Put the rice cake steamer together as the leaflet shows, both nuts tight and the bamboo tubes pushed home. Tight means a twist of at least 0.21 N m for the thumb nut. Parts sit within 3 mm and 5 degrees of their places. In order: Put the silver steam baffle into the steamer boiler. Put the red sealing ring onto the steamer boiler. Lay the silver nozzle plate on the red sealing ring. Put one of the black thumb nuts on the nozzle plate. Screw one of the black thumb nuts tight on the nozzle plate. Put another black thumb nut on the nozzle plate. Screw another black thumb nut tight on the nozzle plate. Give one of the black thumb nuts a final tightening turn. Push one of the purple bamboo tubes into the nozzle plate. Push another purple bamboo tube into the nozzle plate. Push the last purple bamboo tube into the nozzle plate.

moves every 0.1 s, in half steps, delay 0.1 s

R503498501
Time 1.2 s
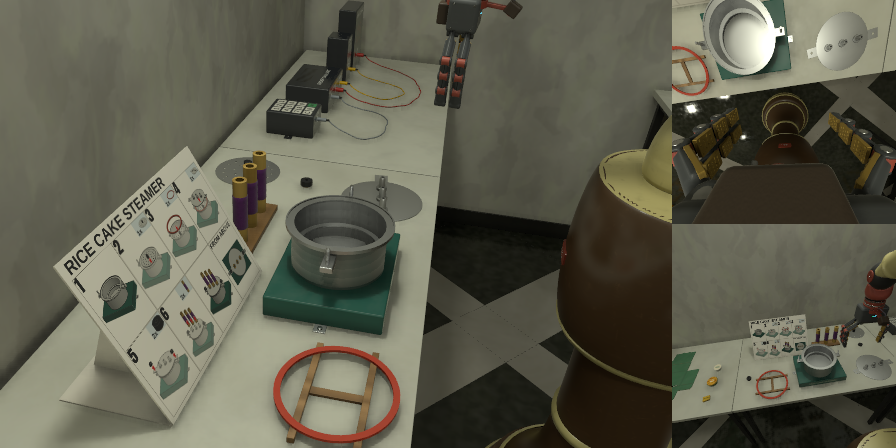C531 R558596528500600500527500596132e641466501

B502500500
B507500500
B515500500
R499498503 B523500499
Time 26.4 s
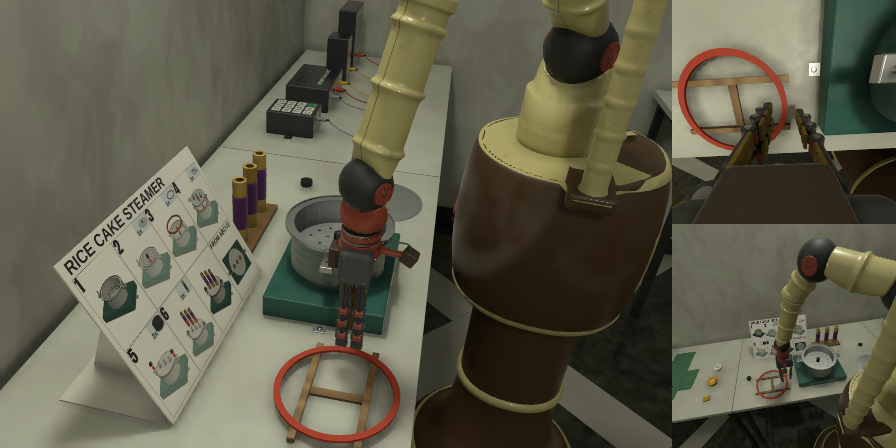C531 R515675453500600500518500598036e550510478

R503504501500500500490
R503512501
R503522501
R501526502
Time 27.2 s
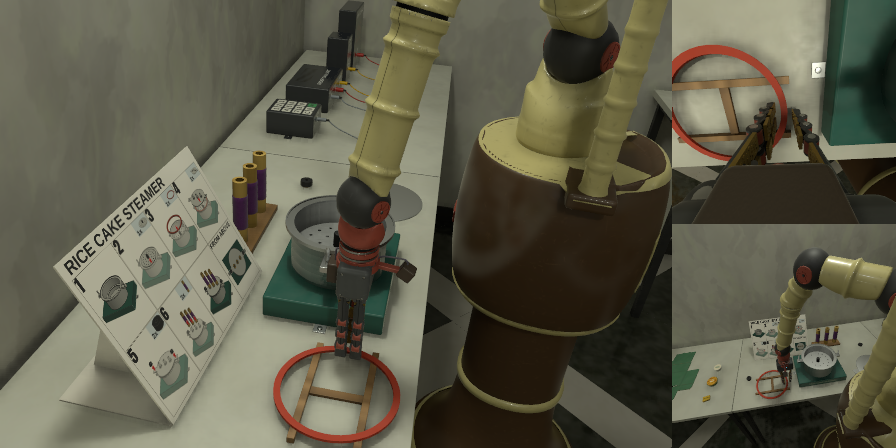C531 R515683453500600500518500598026e547516476

hold
hold
hold
R502496504498500501474
hold
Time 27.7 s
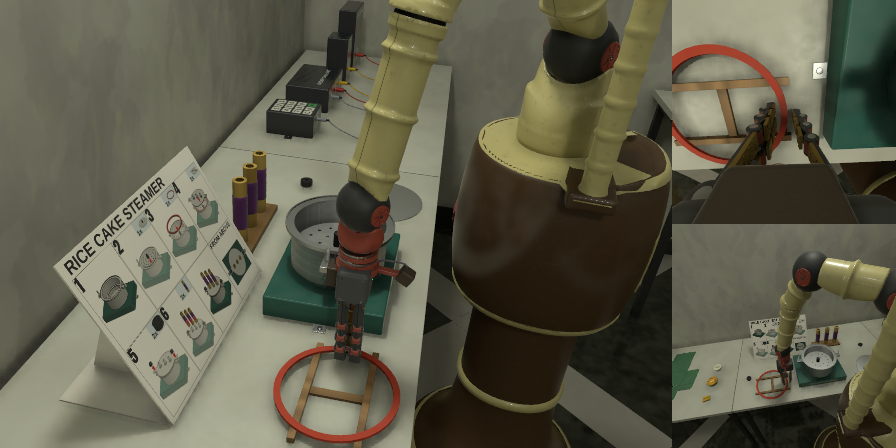C531 R515685453500600500518500598026e546517475

R503496501500500500500
R503496501
hold
hold
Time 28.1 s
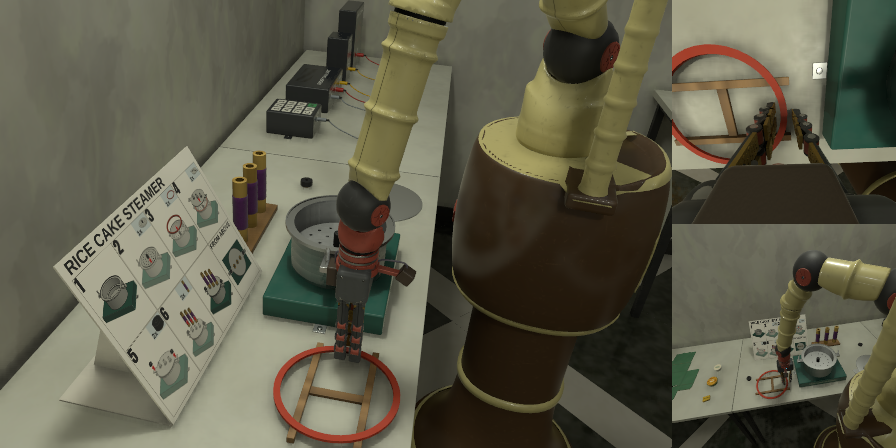C531 R515685453500600500518500598020e546517476

hold
hold
hold
hold
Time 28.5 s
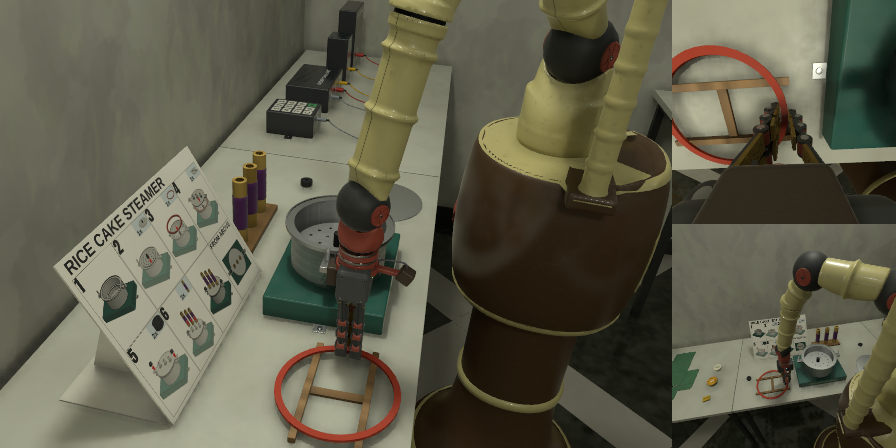C531 R515685453500600500518500598013e546517476

hold
hold
R503486501
R503472501
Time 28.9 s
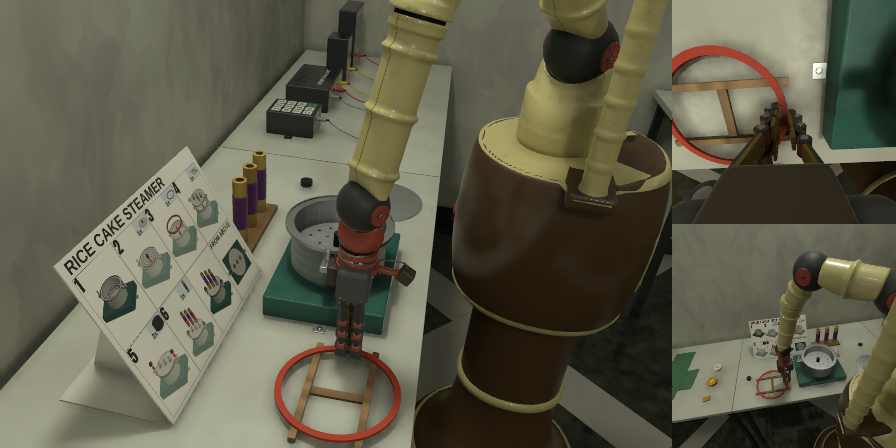C531 R515685453500600500518500598012e546517476

R502456499
R502444499
R501430502
R501418502
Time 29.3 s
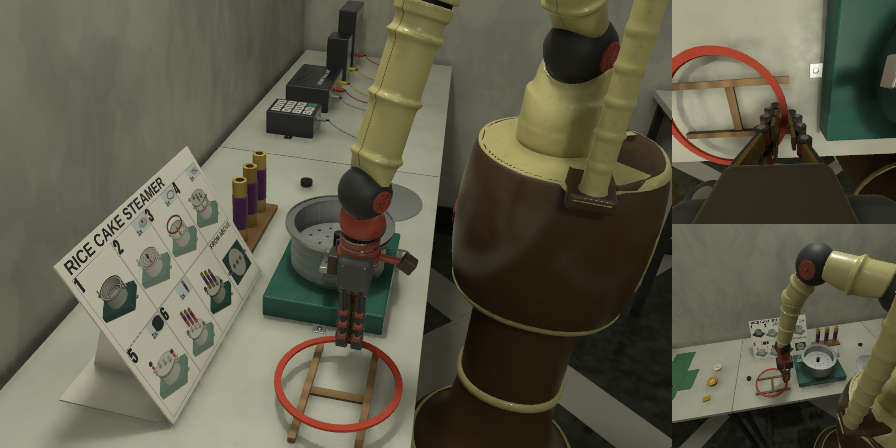C531 R515677453500600500518500598012e549511478

R504410503
R505408502
R508406502
R509406504
